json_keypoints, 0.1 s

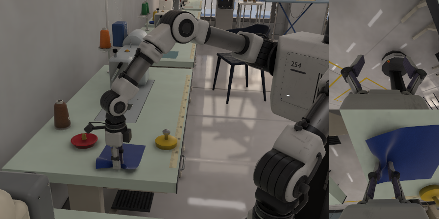R 650 -342 16, -2 -1 -100, -74 -67 2, 19. L 680 248 97, 0 0 -100, 0 -100 0, 96. Camera 1109 481 635, -57 -71 -41, -79 62 1
{"right": {"points": [651.7, -340.9, 136.2, 664.1, -329.5, 15.8, 635.3, -355.3, 16.7]}, "left": {"points": [679.6, 248.3, 217.2, 679.5, 190.4, 97.2, 679.5, 306.4, 97.3]}}

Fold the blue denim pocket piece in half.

{"right": {"points": [651.5, -341.2, 133.2, 663.9, -329.6, 12.9, 635.2, -355.3, 13.6]}, "left": {"points": [680.0, 248.1, 217.0, 679.8, 190.3, 96.9, 679.8, 306.3, 97.2]}}
